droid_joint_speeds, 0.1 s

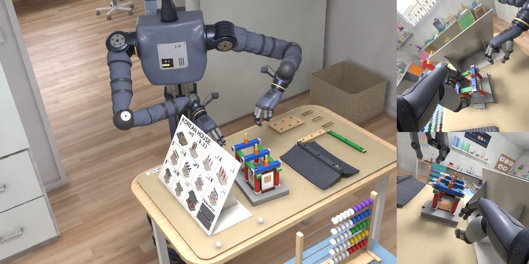R joints 49 2 -110 112 -16 -88 112, 328 171 119, 26 40 -88, 92 17 34, 31, tips 15 24 124, 24 70 126, 6 70 126, -10 40 66, -21 39 60. L joints -29 64 32 123 94 -69 -34, 375 349 238, 3 -7 -100, -64 77 -7, 34, tips 15 -22 124, 24 -72 126, 6 -71 125, -10 -40 66, -21 -39 60. Torso joints 750. Base. Camera 1990 134 1263, -84 -3 -55, 3 100 -9

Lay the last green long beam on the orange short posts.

[0.00, 0.00, 0.00, -0.01, 0.01, 0.01, 0.00, 0.67, 0.000, 0.000, 0.000, 0.000, 0.000, 0.000, 0.000, 0.000, 0.000, 0.000, 0.000, 0.000, 0.000, 0.000, 0.000, -0.29, -0.30, 0.53, 0.10, -0.37, -0.23, 0.40, 0.64, 0.000, 0.000, 0.000, 0.000, 0.000, 0.000, 0.000, 0.000, 0.000, 0.000, 0.000, 0.000, 0.000, 0.000, 0.000, 0.000, 0.000, 0.000, 0.00]
